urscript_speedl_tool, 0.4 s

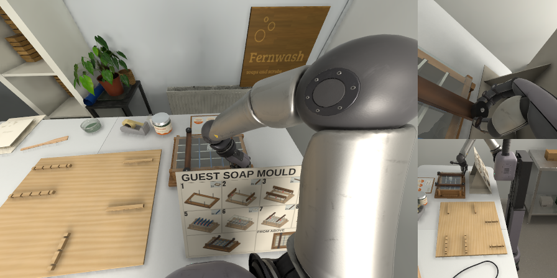R 108 463 261, 0 100 0, 95 0 -31, 18, tips 10 22 104, 21 53 106, 6 53 105, -8 34 50. Base. Head -6 49. Camera 562, 0 75 66, 100 0 0

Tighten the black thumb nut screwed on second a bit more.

speedl(in_tool([0.001, -0.001, 0.000, 0.00, 0.00, 1.17]), a=5)
rq_move(247)
set_thumb([0.003, 0.015, -0.010])
set_index([0.000, -0.008, -0.005])
set_middle([0.000, -0.008, -0.005])
set_ring([0.000, 0.003, -0.004])
set_base([0.000, 0.000, 0.000])
set_head([0.00, 0.00])
